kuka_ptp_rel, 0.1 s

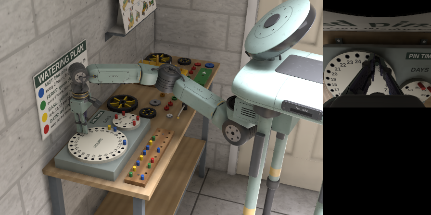R joints 10 106 -88 64 -77 99 -140, 804 245 83, 0 0 -100, 25 -97 0, 10. Torso joints 598. Base. Camera -244 1309 1045, 46 -73 -51, -84 -54 2

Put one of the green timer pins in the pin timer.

GRIP(20.3)
